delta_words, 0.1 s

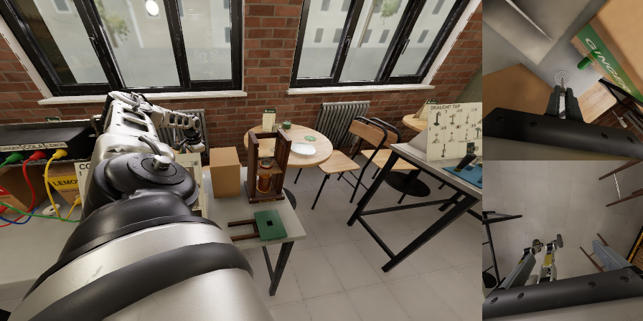R 397 264 -207, 0 100 0, 50 0 -87, 110. L -206 460 618, 0 100 0, -63 0 78, 11. Base. Head 60 35. Camera 589, 0 58 81, 100 0 0

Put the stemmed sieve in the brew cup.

R right 0 L right 1 up 43 near 2 tipaway 0 close 10 B500500500 E500500
